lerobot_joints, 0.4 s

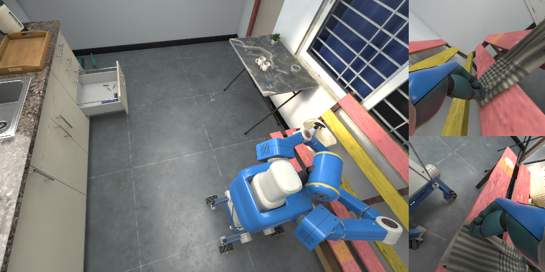R joints 91 42 -109 116 76 -39 14, 401 -27 335, -5 -34 -94, 13 93 -34, 0, tips 14 40 126, 21 51 126, 4 51 126. L joints 70 34 -89 63 -26 37 92, 616 -29 336, 2 -33 -94, -8 94 -33, 0, tips 14 -38 126, 22 -48 125, 4 -50 126. Torso joints 300. Base. Camera -544 -148 1683, 20 50 -84, 96 -28 6
{"right_j1.pos": 90.8, "right_j2.pos": 41.8, "right_j3.pos": -109.2, "right_j4.pos": 116.1, "right_j5.pos": 76.0, "right_j6.pos": -39.0, "right_j7.pos": 14.4, "right_grip.pos": 0, "right_thumb_x.pos": 14.2, "right_thumb_y.pos": 39.5, "right_thumb_z.pos": 125.5, "right_index_x.pos": 20.9, "right_index_y.pos": 50.9, "right_index_z.pos": 125.8, "right_middle_x.pos": 4.0, "right_middle_y.pos": 50.7, "right_middle_z.pos": 125.6, "left_j1.pos": 70.0, "left_j2.pos": 33.8, "left_j3.pos": -88.7, "left_j4.pos": 62.9, "left_j5.pos": -25.8, "left_j6.pos": 37.2, "left_j7.pos": 92.1, "left_grip.pos": 0, "left_thumb_x.pos": 13.5, "left_thumb_y.pos": -38.4, "left_thumb_z.pos": 126.2, "left_index_x.pos": 22.2, "left_index_y.pos": -48.1, "left_index_z.pos": 124.9, "left_middle_x.pos": 3.6, "left_middle_y.pos": -49.6, "left_middle_z.pos": 126.0, "t1.pos": 299.8, "forward.pos": 0.0, "left.pos": 0.0, "turn_left.pos": 0.0}

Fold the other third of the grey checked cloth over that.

{"right_j1.pos": 94.5, "right_j2.pos": 31.0, "right_j3.pos": -109.3, "right_j4.pos": 108.2, "right_j5.pos": 86.6, "right_j6.pos": -51.6, "right_j7.pos": 12.8, "right_grip.pos": 0, "right_thumb_x.pos": 15.7, "right_thumb_y.pos": 53.8, "right_thumb_z.pos": 120.9, "right_index_x.pos": 20.4, "right_index_y.pos": 41.3, "right_index_z.pos": 122.3, "right_middle_x.pos": 4.4, "right_middle_y.pos": 46.7, "right_middle_z.pos": 123.8, "left_j1.pos": 58.5, "left_j2.pos": 32.5, "left_j3.pos": -75.1, "left_j4.pos": 56.7, "left_j5.pos": -19.2, "left_j6.pos": 45.9, "left_j7.pos": 76.3, "left_grip.pos": 0, "left_thumb_x.pos": 15.8, "left_thumb_y.pos": -55.2, "left_thumb_z.pos": 121.1, "left_index_x.pos": 20.5, "left_index_y.pos": -40.7, "left_index_z.pos": 122.3, "left_middle_x.pos": 4.2, "left_middle_y.pos": -44.8, "left_middle_z.pos": 123.4, "t1.pos": 299.9, "forward.pos": 0.0, "left.pos": -0.1, "turn_left.pos": 0.0}
